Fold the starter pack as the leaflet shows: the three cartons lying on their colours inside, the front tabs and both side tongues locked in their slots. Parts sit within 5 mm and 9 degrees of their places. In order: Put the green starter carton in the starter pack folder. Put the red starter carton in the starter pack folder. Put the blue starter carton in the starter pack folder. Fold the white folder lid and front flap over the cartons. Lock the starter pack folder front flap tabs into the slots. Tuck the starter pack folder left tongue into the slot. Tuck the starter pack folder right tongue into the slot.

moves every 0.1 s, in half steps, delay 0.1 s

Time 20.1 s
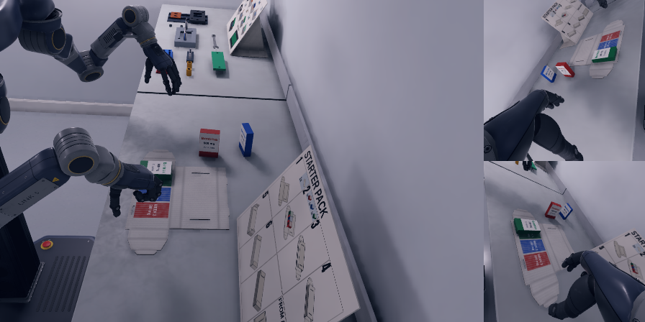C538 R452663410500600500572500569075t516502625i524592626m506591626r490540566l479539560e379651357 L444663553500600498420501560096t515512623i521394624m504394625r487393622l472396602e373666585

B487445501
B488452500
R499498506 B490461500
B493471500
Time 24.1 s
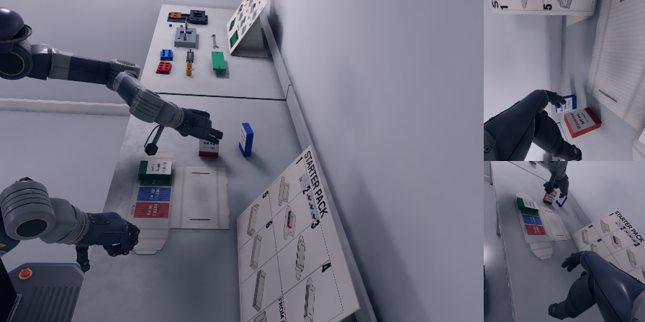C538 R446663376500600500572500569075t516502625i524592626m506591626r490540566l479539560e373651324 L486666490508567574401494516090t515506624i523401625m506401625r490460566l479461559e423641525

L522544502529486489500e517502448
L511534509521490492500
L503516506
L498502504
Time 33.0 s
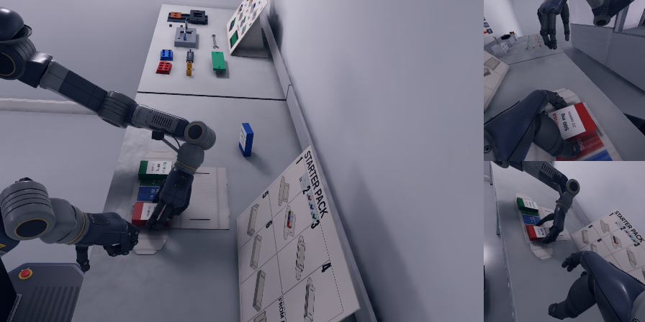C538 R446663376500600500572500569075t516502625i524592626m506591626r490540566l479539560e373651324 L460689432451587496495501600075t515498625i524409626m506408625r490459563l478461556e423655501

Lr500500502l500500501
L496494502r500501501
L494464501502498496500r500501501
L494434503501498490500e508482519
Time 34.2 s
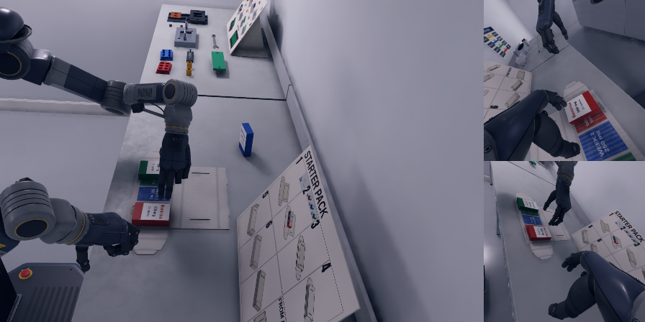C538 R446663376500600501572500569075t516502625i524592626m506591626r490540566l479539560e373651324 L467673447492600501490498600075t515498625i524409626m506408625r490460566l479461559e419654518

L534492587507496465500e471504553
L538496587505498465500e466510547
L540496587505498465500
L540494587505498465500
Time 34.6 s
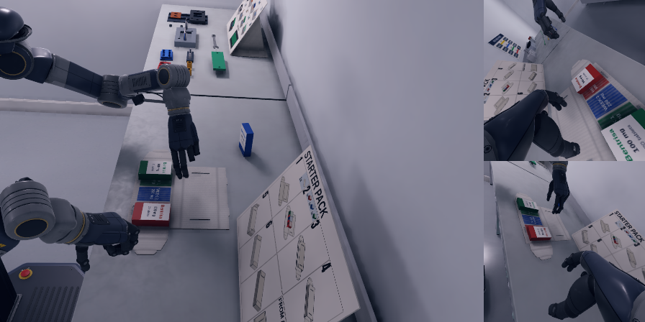C538 R446663376500600501572500569075t516502625i524592626m506591626r490540566l479539560e373651324 L476671466520598505487497599075t515498625i524409626m506408625r490460566l479461559e412656530

L540496589505496465500
L545500590507496465500
L549502590507496465500
L548504586505496465500
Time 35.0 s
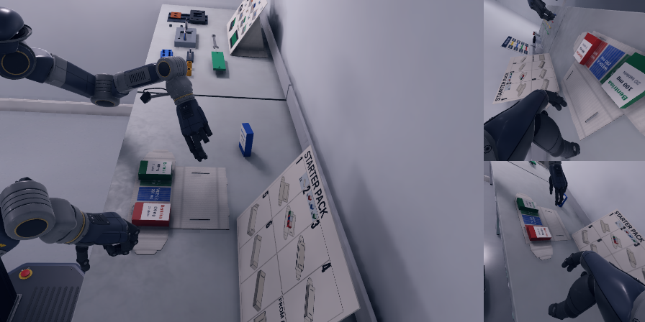C538 R446663376500600501572500569075t516502625i524592626m506591626r490540566l479539560e373651324 L487670486545589510484497599075t515498625i524409626m506408625r490460566l479461559e404660536

L543508578505496463500e463522511
L538508567507498463500
L531510555507498463500
L527510548505496463500
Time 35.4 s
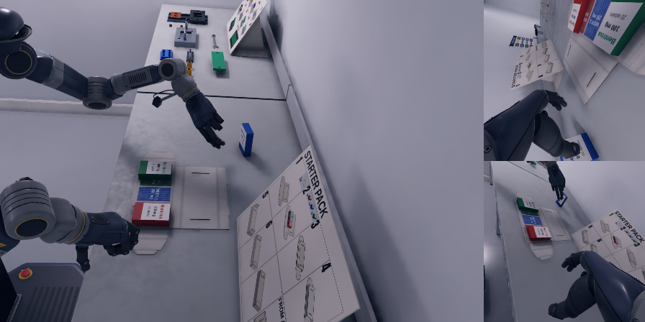C538 R446663376500600500572500569075t516502625i524592626m506591626r490540566l479539560e373651324 L498671503567573515481498598075t515498625i524409626m506408625r490460566l479461559e396665539

L523510536505496463500
L520512524505496467500
L511508513504498480500
hold
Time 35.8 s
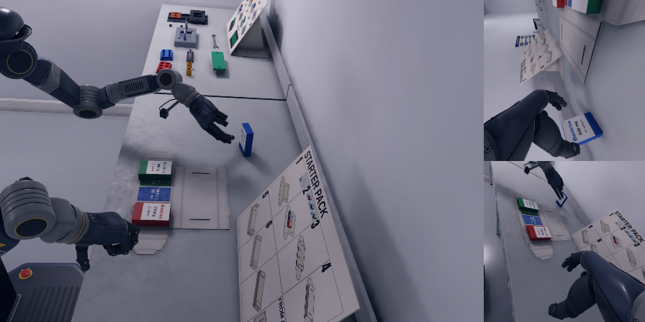C538 R446663376500600500572500569075t516502625i524592626m506591626r490540566l479539560e373651324 L505673512583552519477500597075t515498625i524409626m506408625r490460566l479461559e388673535

hold
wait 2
L498498498
L498498496
hold
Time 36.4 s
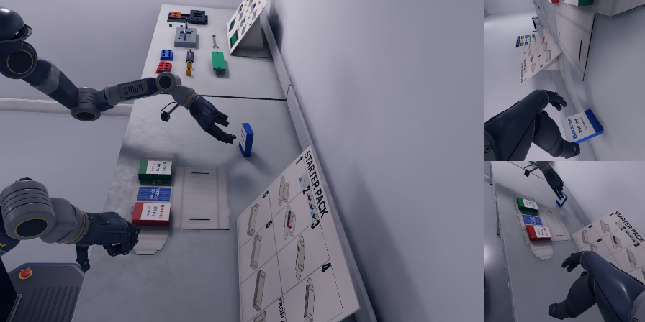C538 R446663376500600500572500569075t516502625i524592626m506591626r490540566l479539560e373651324 L506674512585550520477499597075t515498625i524409626m506408625r490460566l479461559e387674535

hold
hold
L520512504500496498500t500506500i500493500m500493500
L543526508500492498500
L553530509500494500500
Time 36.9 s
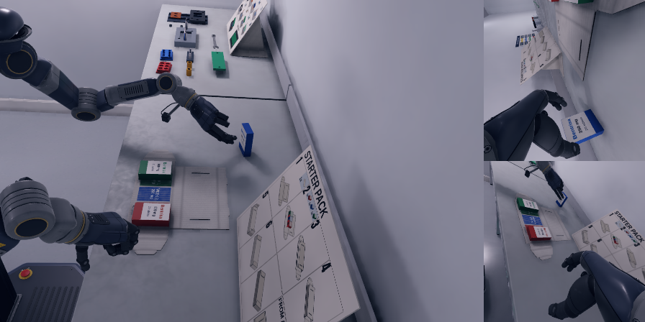C538 R446662376500600500572500569075t516502625i524592626m506591626r490540566l479539560e373651324 L507675512585549521476500597077t515500625i524407626m506407625r490460566l479461559e388673534

L551526509
L541520510
L529512507
L514504505
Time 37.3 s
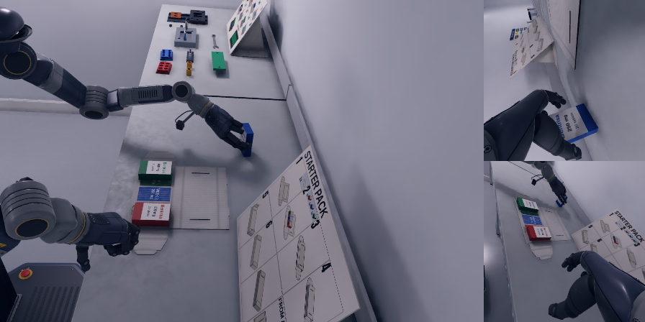C538 R447663376500600500572500569075t516502625i524592626m506591626r490540566l479539560e373651324 L519681514584550523474499597088t515504625i524402626m506402625r490460566l479461559e396670533

hold
hold
hold
hold
hold
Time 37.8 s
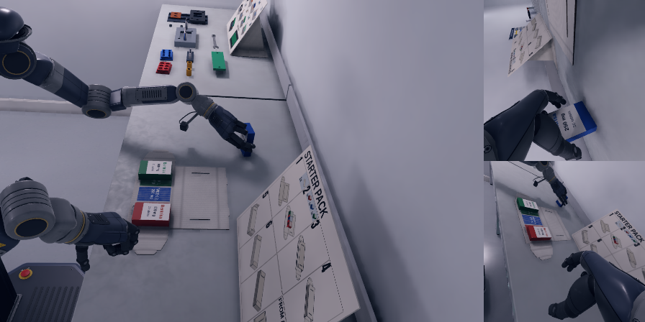C538 R446663376500600500572500569075t516502625i524592626m506591626r490540566l479539560e373651324 L521682515584549523474500596088t515504625i524402626m506402625r490460566l479461559e398669533

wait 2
L496500502t500493500i500508500m500508500
Lt500489500i500511500m500512500
L496500500t500490500i500511500m500512500
Lt500490500i500510500m500512500
Lt500490500i500511500m500511500
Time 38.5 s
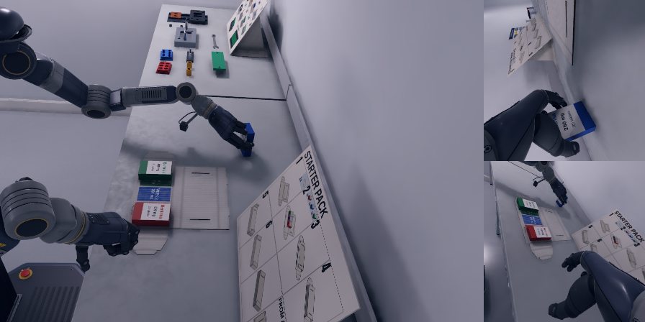C538 R446663376500600500572500569075t516502625i524592626m506591626r490540566l479539560e373651324 L521682515584549523474500596068t515495625i524412626m506412625r490460566l479461559e397669533

Lt500491500m500505500
Lt500499500i500499500m500501500
Lt500492500i499501500m500503499r500500498l500499499
Lt501485499i499505499m500507498r500500497l501500497
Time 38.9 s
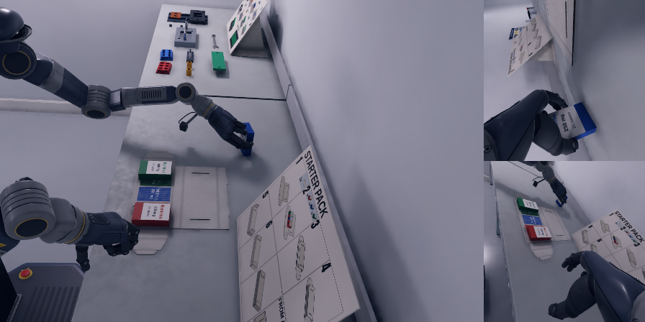C538 R446663376500600500572500569075t516502625i524592626m506591626r490540566l479539560e373651324 L521682515584549523474500596059t515492625i524417626m506418626r490460566l479461559e397669533

Lt501483498i499508499m500509498
Lt501483498i500509499m500510498r500500497l501499497
Lt501483498m500510498r500500497l501500497
L498482500498500504500l500500498
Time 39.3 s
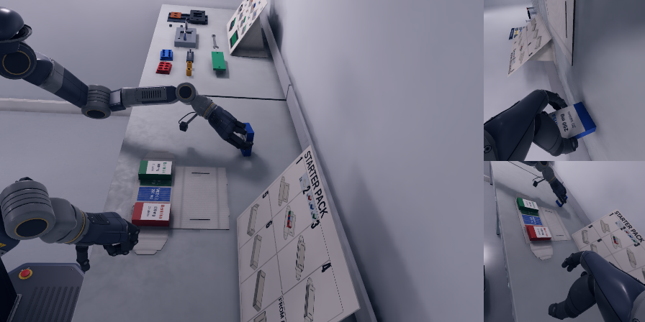C538 R446663376500600500572500569075t516502625i524592626m506591626r490540566l479539560e373651324 L521682515584549523474499596056t515490625i524418625m507419625r490460562l479460556e397669533

L498454496497502512500r500500497l500500498
L493444491496502520500e530454525
L485456485495502529500m499510498r500499497l500499498
L474468478495504533500
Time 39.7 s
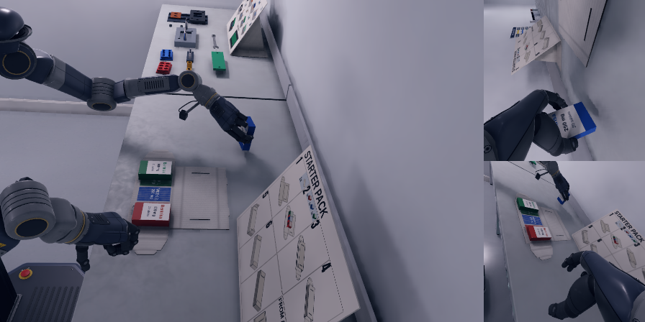C538 R446663376500600500572500569075t516502625i524592626m506591626r490540566l479539560e373651324 L519674513578559521475499597056t515490625i524419625m507419625r490460559l479460553e401663536

L463472469495504535500
L456474460493504535500t500483498r500499498l500499499
L449478450493504535500
L444482443493504535500
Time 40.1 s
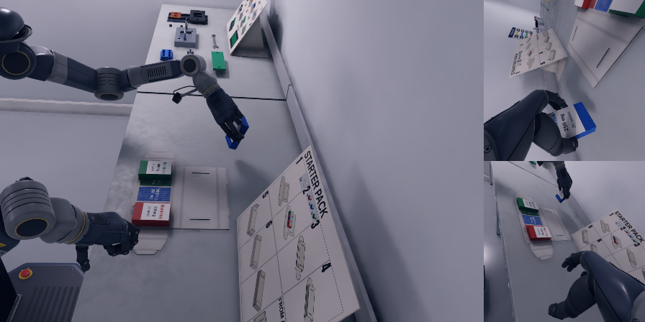C538 R446663376500600500572500569075t516502625i524592626m506591626r490540566l479539560e373651324 L510669505560579516479497598056t515490625i524419625m506419625r490459557l478459552e407655538

L440484441493504535500r499499499l500499499
L434488436495504535500
L429490430495504535500e519482490
L429492430493504537500e517484488
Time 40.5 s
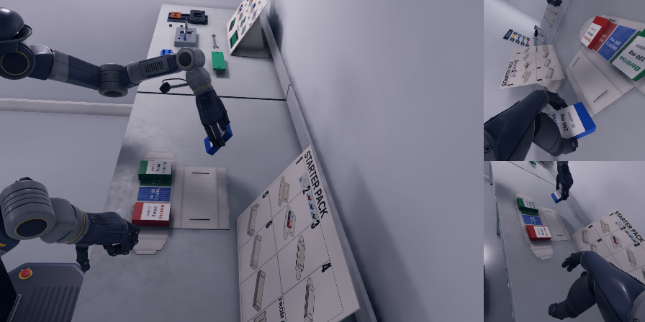C538 R446663376500600500572500569075t516502625i524592626m506591626r490540566l479539560e373651324 L496666491538592511482496598056t515490624i524419625m506419625r490458556l478458551e411651537

L427494432493504537500
L430502434493502535500
L432508436493502535500
L434512438493504535500
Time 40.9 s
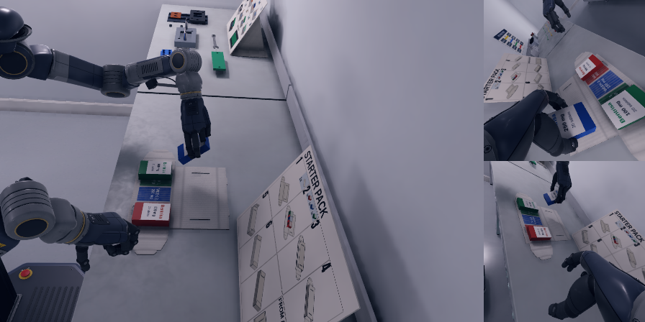C538 R446663376500600500572500569075t516502625i524592626m506591626r490540566l479539560e373650324 L479666475511599505485496599056t515490624i524419625m506419625r490458556l478458551e414649534

L438514441493504535500
L445518447493504535500
L454524454493504535500e512508473
L462528461493504535500e510506475
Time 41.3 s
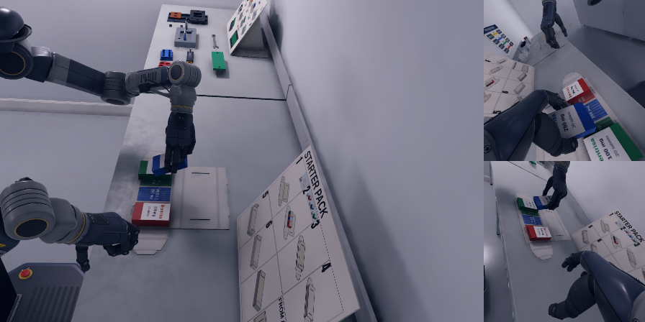C538 R446663376500600500572500569075t516502625i524592626m506591626r490540566l479539560e373650324 L465670462485599501489498599056t515490624i524419625m506419625r490458556l478458551e416652527

L469528467493504535500
L476530474493504535500
L483534486493504535500
L489526495494502527500
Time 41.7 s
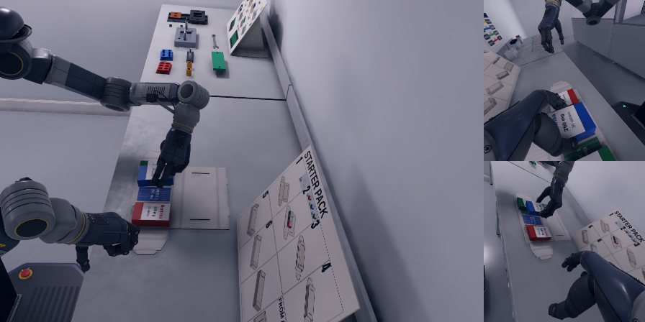C538 R446663376500600500572500569075t516502625i524592626m506591626r490540566l479539560e373650324 L458677455458591497493500600056t515490624i524419625m506419625r490458556l478458551e418654521

L494512501
hold
hold
hold
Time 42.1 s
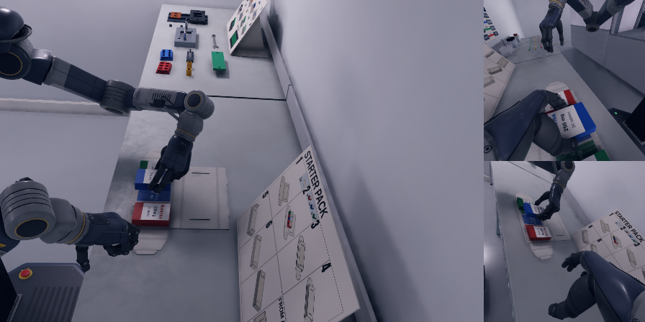C538 R446663376500600500572500569075t516502625i524592626m506591626r490540566l479539560e373651324 L457679455451587496494501600056t515490624i524419625m506419625r490458556l478458551e419655519

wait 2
L500500502
hold
L498498502
hold
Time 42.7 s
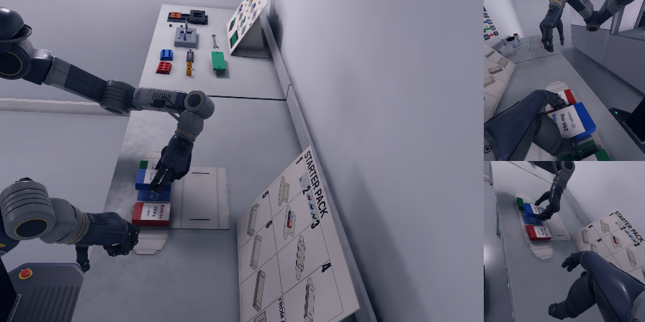C538 R446663376500600500572500569075t516502625i524592626m506591626r490540566l479539560e373651324 L457679455451587496493501600056t515490624i524419625m506419625r490458556l478458551e419655519

hold
L496524500
L494548501502500498500
L494546501
L496530500500500498500
